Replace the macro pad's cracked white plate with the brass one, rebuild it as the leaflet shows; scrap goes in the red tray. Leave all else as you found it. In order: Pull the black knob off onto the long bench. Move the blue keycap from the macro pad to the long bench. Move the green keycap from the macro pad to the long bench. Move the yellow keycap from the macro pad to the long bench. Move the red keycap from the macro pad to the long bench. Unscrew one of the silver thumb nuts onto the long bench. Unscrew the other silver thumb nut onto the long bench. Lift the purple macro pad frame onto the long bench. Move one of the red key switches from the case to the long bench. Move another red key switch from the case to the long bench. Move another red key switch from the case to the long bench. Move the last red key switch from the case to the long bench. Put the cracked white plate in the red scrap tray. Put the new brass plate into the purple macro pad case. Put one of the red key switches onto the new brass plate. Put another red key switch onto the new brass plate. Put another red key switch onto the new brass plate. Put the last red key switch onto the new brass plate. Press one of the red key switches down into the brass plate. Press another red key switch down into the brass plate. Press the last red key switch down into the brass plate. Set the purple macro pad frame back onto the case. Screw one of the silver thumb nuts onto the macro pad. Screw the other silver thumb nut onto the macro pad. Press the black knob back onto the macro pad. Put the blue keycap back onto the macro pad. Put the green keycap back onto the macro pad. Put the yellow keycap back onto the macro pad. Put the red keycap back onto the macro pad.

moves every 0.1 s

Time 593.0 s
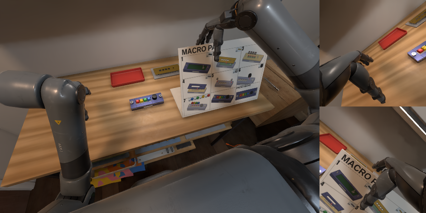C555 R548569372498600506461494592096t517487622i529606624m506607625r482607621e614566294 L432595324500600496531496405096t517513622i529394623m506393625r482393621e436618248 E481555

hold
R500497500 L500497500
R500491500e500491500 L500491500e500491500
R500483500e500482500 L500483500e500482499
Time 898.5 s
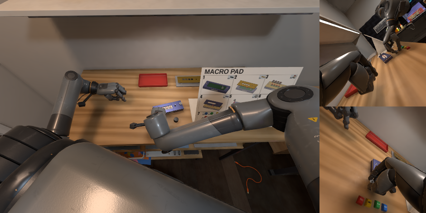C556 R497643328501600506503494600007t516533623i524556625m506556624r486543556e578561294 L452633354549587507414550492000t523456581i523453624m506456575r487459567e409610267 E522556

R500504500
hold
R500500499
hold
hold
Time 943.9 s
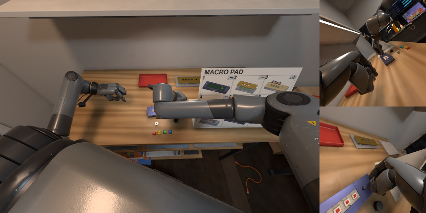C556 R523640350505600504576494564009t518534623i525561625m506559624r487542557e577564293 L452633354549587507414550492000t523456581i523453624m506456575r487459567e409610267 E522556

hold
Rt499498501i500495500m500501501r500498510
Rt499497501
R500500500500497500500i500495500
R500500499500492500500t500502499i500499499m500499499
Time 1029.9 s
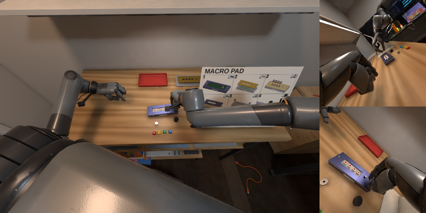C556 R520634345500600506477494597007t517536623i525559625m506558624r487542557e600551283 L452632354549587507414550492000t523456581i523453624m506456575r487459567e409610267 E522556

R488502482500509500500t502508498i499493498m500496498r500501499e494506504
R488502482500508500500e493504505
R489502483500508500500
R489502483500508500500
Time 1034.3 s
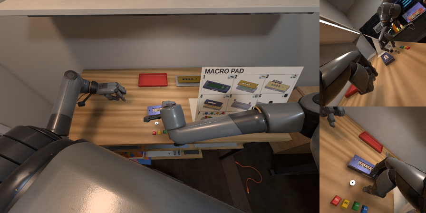C556 R508636334501600506497494600029t517524624i526569625m506569625r487540566e591559288 L452632354549587507414550492000t523456581i523453624m506456575r487459567e409610267 E522556

R498490517500494500500t500499500i500501500m500501500
R497492518500494500500t500494500i501506500m500507500
R497494519501494500500t500499500i500500499m500501500
R497498519501493501500t500494500i501505500m500505500
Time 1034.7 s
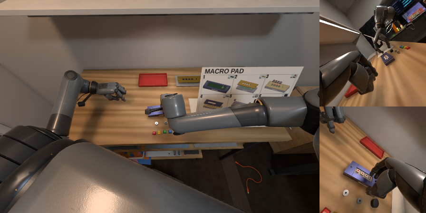C556 R507633341501600507489493599037t517520624i526573625m506574625r487540566e591556289 L452632354549587507414550492000t523456581i523453624m506456575r487459567e409610267 E522556

R497502518501493501500t500499500i500501500m500500499e497496502
R497508516501494500500t500494500i501507500m500506500
R497512513501495500500t500490500i501510500m500510500
R498514507t500485500i501515500m500515500
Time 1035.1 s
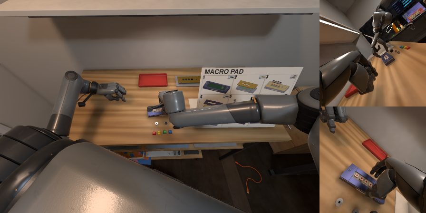C556 R506637348499600508480492598052t517513624i527582625m506581625r487540566e589556290 L452633354549587507414550492000t523456581i523453624m506456575r487459567e409610267 E522556

R500513502i501511500
R501511499
R500507499501500500500
R500503500
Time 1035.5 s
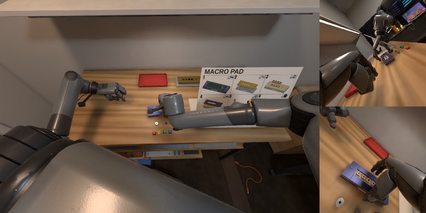C556 R505641348499600508480492598070t516503624i527590625m506590624r487540566e588560290 L452633354549587507414550492000t523456581i523453624m506456575r487459567e409610267 E522556

R500501500
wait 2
Rt500501500i500498500m500497500
Rt500504500i500496500m500495500
Ri500496500m500495500
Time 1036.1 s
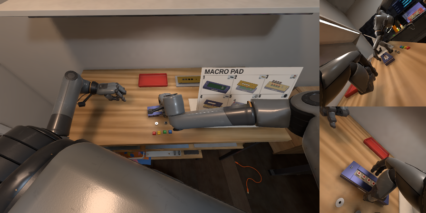C556 R506641348499600509480491598068t516504624i527588625m506588624r487540566e588560289 L452633354549587507414550492000t523456581i523453624m506456575r487459567e409610267 E522556

Rt500504500i500496500m500495500
Rt500503500i500496500m500495500
Rt500503500i500495500m500495500
Rt500503500i500495500m500495500
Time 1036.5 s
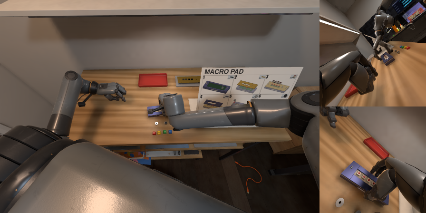C556 R506641348499600509480491598057t517509624i527582625m506582625r487540566e588560289 L452633354549587507414550492000t523456581i523453624m506456575r487459567e409610267 E522556

Rt500504500i500495500m500500501
Rt500499500i500495500m500501500
Rt500502500i500499500m500498500
Rt501507500i500498500m500496499r500500498
Rt501511500i500496500m500494499r500500497
hold
Rt501511499i500494499m500494499r500500497
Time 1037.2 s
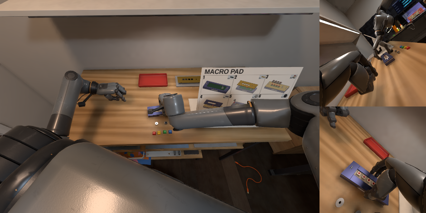C556 R506641348499600509480491598054t517510624i527581625m506580625r487540564e588560289 L452633354549587507414550492000t523456581i523453624m506456575r487459567e409610267 E522556

Rr500500497
hold
Rr500500497
hold
hold
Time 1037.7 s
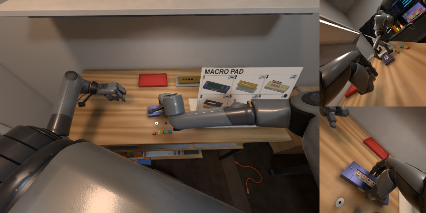C556 R506641348499600509480491598053t517510624i527580624m506580625r487540559e588560289 L452633354549587507414550492000t523456581i523453624m506456575r487459567e409610267 E522556

R501499500r500501498
R501498500
R500498499
Rt500510499r500501499
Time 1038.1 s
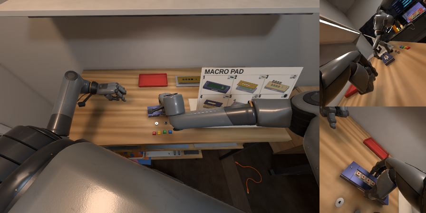C556 R506640348499600509480491598051t517511624i526578624m506579624r487541558e588560289 L452633354549587507414550492000t523456581i523453624m506456575r487459567e409610267 E522556

Rt500506499i500497500m500497499
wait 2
Rt501510500i500496500m500494500r500500501
Rt501511500m500493500r500501500
Ri500495500m500493499
Rt501512499r500501499
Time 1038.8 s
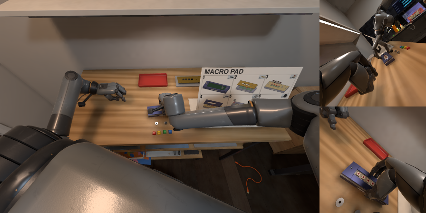C556 R506640348499600509480491597048t517513624i526576624m506578625r486543557e588559290 L452633354549587507414550492000t523456581i523453624m506456575r487459567e409610267 E522556

hold
R501502500
R500500500500500500500
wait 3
Rt501510499i500497499
Rt500504500i500499500m500497500
Rt500499500i500501500m500501500
Rt500499500
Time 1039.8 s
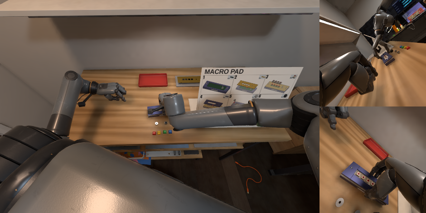C556 R506640348499600509480491597048t516512624i526576625m506578625r486543557e588559289 L452633354549587507414550492000t523456581i523453624m506456575r487459567e409610267 E522556

Rt500498500i500502500m500503500
Rt500498500i500503500m500503500
Rt500495500i501506500m500506500
Rt500491500i501515500m500510500r500498504
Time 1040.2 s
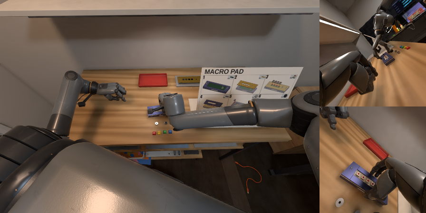C556 R506640348499600509480491597054t516510624i526579625m506582625r486543557e588559289 L452633354549587507414550492000t523456581i523453624m506456575r487459567e409610267 E522556

Rt500494500r500497506
R500500500i501508500r500498507
Ri500501500r500500506
Rr500500504
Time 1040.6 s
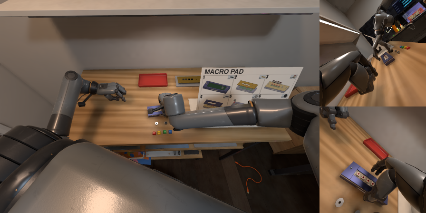C556 R506640348499600509480491597070t516504624i528591625m506590625r487540564e588559289 L452633354549587507414550492000t523456581i523453624m506456575r487459567e409610267 E522556

hold
hold
R501502500r500500501
R502503501499500500500
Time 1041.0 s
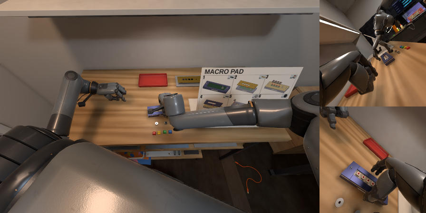C556 R506641348499600509480491598070t516504624i528590625m506590625r487540566e588560289 L452633354549587507414550492000t523456581i523453624m506456575r487459567e409610267 E522556

R503504501
R504503501
R504503500
R504502500
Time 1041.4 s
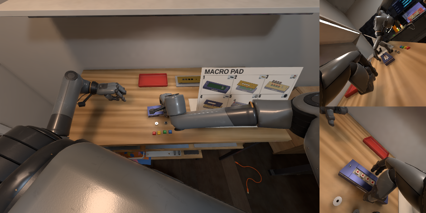C556 R507642348499600508480492598070t516504624i528590625m506590625r487540567e589560289 L452633354549587507414550492000t523456581i523453624m506456575r487459567e409610267 E522556

R503501500
hold
R501500500
hold
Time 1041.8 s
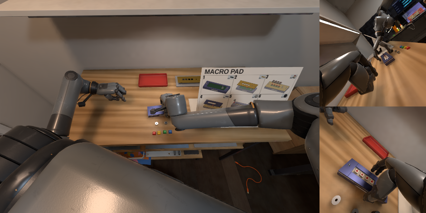C556 R508642348499600508480492598070t516504624i528590625m506590625r487540567e590560288 L452633354549587507414550492000t523456581i523453624m506456575r487459567e409610267 E522556

R500500500
hold
Rt501502500i500497500m500497500
Rt501505500i500495500m500495500
hold
Rt500505500i500495500m500495500
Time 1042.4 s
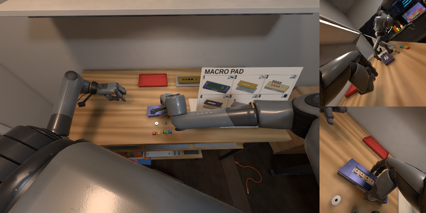C556 R508642348499600508480492598062t517507624i527586625m506586625r487540567e589560288 L452633354549587507414550492000t523456581i523453624m506456575r487459567e409610267 E522556

Rt500504500i500495500m500495500
Rt500504500i500495500m500495500
Rt500504500i500495500m500495500
Rt500501500i500499500m500499499
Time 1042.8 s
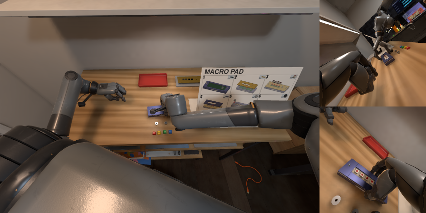C556 R508642348499600508480492598054t517510624i527581625m506581625r487540567e589560288 L452633354549587507414550492000t523456581i523453624m506456575r487459567e409610267 E522556

Rt500506500i500498500m500498499r500500498
Rt500511500i500496500m500496499r500500497
Rt500512499m500495499
Rt501512499i500493499m500493499r500500497
Rm500493499r500500497
